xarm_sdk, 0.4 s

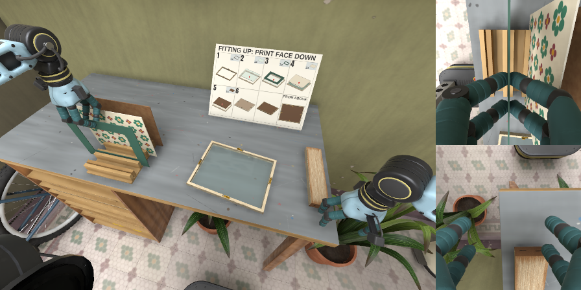R 386 -261 915, 0 0 -100, 0 100 0, 80, tips 19 -48 131, 19 48 131, -19 48 131, -19 -48 131. L 444 500 1057, 0 0 -100, 100 -1 0, 0, tips 19 6 129, 19 -6 129, -19 -6 130, -19 7 129. Base. Head 14 49. Camera 129 20 1434, 64 16 -75, 25 -97 0
right.set_servo_cartesian([386.4, -261.1, 915.4, -180.0, 0.0, 179.7])
right.set_gripper_position(607)
right.move_thumb(18.5, -48.2, 131.0)
right.move_index(18.6, 47.8, 131.1)
right.move_middle(-18.6, 47.9, 131.3)
right.move_ring(-18.6, -47.9, 131.0)
left.set_servo_cartesian([443.8, 500.3, 1056.9, -179.9, 0.3, 89.7])
left.set_gripper_position(0)
left.move_thumb(18.8, 6.4, 129.5)
left.move_index(18.6, -6.1, 129.2)
left.move_middle(-18.6, -5.8, 129.6)
left.move_ring(-18.6, 6.7, 129.3)
base.move(0.0, 0.0, 0.0)
head.move(14.3, 48.7)

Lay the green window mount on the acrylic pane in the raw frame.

right.set_servo_cartesian([386.3, -261.2, 915.4, -180.0, 0.1, 179.7])
right.set_gripper_position(606)
right.move_thumb(18.5, -47.9, 130.8)
right.move_index(18.6, 48.2, 131.1)
right.move_middle(-18.6, 48.0, 131.2)
right.move_ring(-18.6, -48.0, 131.0)
left.set_servo_cartesian([444.4, 483.2, 1101.6, -180.4, 0.2, 89.7])
left.move_thumb(18.8, -6.0, 123.7)
left.move_index(18.6, 12.6, 119.2)
left.move_middle(-18.6, 13.3, 119.4)
left.move_ring(-18.6, -12.2, 119.2)
base.move(0.1, 0.0, 0.0)
